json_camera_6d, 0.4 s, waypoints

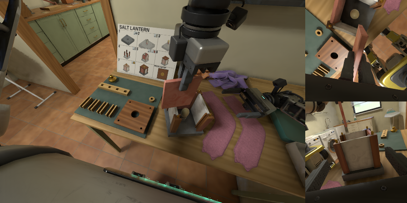R 326 3 414, -100 4 -2, -4 -79 62, 110. L 80 -47 272, -1 62 79, 20 77 -60, 10. Base. Head 14 52. Camera 470, 0 -62 -79
{"right": {"position": [0.326, 0.003, 0.414], "rotation": [-0.008, -0.617, -0.787, -0.043, -0.786, 0.616], "gripper": 0.110}, "left": {"position": [0.080, -0.047, 0.272], "rotation": [0.981, -0.151, 0.124, 0.195, 0.773, -0.603], "gripper": 0.010}, "base": [0.000, 0.000, 0.000], "head": [0.245, 0.906]}

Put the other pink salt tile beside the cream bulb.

{"right": {"position": [0.326, 0.003, 0.414], "rotation": [-0.008, -0.616, -0.787, -0.043, -0.787, 0.616], "gripper": 0.110}, "left": {"position": [0.147, -0.025, 0.264], "rotation": [0.999, -0.042, 0.030, 0.052, 0.786, -0.616], "gripper": 0.000}, "base": [0.000, 0.000, 0.000], "head": [0.245, 0.906]}
